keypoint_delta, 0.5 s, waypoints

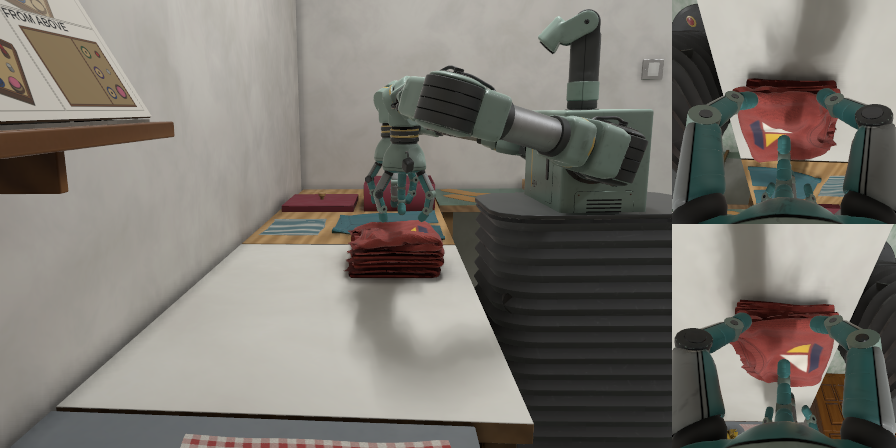R 136 217 1391, 0 100 -4, 85 -2 -53, 72, tips 0 -49 147, 36 21 147, -36 21 147. L 140 219 1209, 0 100 4, -88 2 -47, 73, tips 0 50 147, 36 -21 147, -36 -21 147. Base. Camera 368, 0 20 98, 100 2 0

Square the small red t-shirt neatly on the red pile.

R496507502527500468471499504t500519500i486492500m514492500 L511507496529500529470497498t500481500i486508500m514508500 B500500500
